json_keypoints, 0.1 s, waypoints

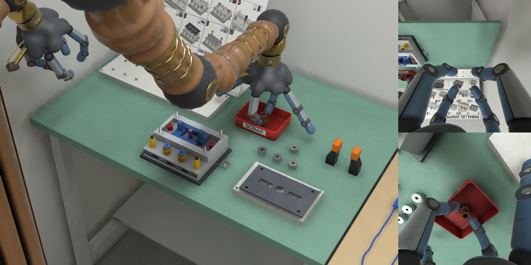R 733 -70 37, 0 1 -100, 99 15 0, 36, tips 0 -28 179, 143 0 160, 0 28 178, -142 0 161. L 380 304 221, 46 6 -88, -72 61 -33, 50, tips 0 35 179, 35 0 179, 0 -35 179, -34 0 179. Base. Camera -348 -800 1102, 56 50 -66, 67 -74 0
{"right": {"points": [732.8, -70.6, 156.8, 704.8, -74.0, 36.8, 760.5, -65.7, 36.8], "thumb": [0.0, -28.3, 178.7], "index": [143.0, 0.0, 160.4], "middle": [0.0, 27.7, 178.4], "ring": [-142.3, 0.1, 161.0]}, "left": {"points": [324.8, 296.1, 327.0, 355.2, 325.3, 209.3, 405.3, 282.5, 232.4], "thumb": [0.0, 34.8, 179.2], "index": [35.0, 0.0, 178.9], "middle": [0.0, -34.6, 178.9], "ring": [-34.1, 0.0, 178.7]}, "base": [0.0, 0.0, 0.000]}

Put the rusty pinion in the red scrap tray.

{"right": {"points": [732.8, -70.6, 158.8, 703.2, -74.3, 38.8, 762.0, -65.5, 38.8], "thumb": [0.0, -27.5, 178.5], "index": [145.0, 0.0, 158.6], "middle": [0.0, 29.6, 179.2], "ring": [-146.2, 0.1, 157.8]}, "left": {"points": [324.9, 295.9, 327.1, 355.1, 324.9, 209.4, 405.2, 283.1, 232.3], "thumb": [0.0, 34.5, 178.3], "index": [34.9, 0.0, 178.5], "middle": [0.0, -34.4, 178.4], "ring": [-34.4, 0.0, 178.4]}, "base": [-0.2, 0.0, 0.000]}
